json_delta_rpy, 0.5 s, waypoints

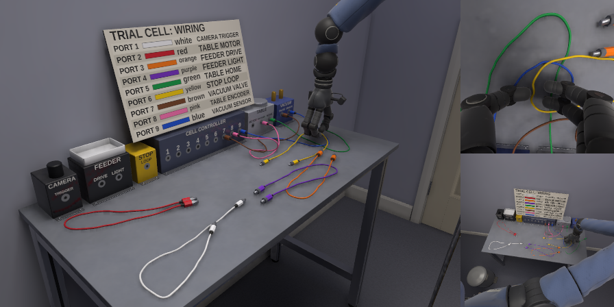R 475 -718 23, 0 -2 -100, 36 93 -2, 20, tips 0 -22 158, 15 20 160, -15 20 160. Camera 329 552 505, 33 -85 -41, -93 -36 0

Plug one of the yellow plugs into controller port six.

{"arm": {"position": {"x": -7.4, "y": -17.4, "z": 40.6}, "rotation": {"roll": 0.0, "pitch": 0.0, "yaw": -0.1}, "thumb": {"thumb_x": 0.0, "thumb_y": 0.0, "thumb_z": 0.1}, "index": {"index_x": 0.0, "index_y": 0.2, "index_z": -0.1}, "middle": {"middle_x": 0.0, "middle_y": 0.2, "middle_z": -0.1}}}
